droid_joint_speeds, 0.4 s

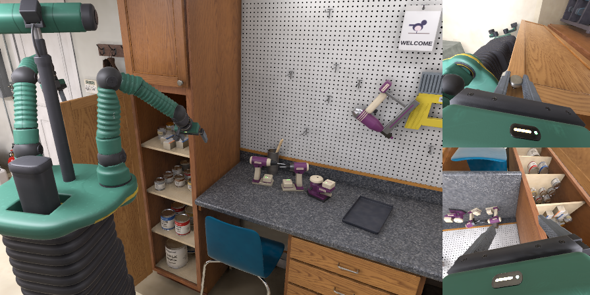R joints 1 0 -50 130 65 34 -98, 432 -436 1389, 70 -4 -72, 6 100 0, 110. L joints 14 16 -11 74 18 107 -138, 417 269 1522, -17 -34 -93, 90 -44 0, 31. Torso joints 939. Base. Camera -1032 -892 1989, 90 20 -39, 21 -98 -2

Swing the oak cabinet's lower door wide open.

[0.00, 0.00, 0.00, 0.00, 0.00, 0.00, 0.00, 0.00, 0.04, 0.08, 0.00, -0.11, -0.01, 0.03, -0.10, 1.00, 0.000, 0.000, 0.000, 0.000]
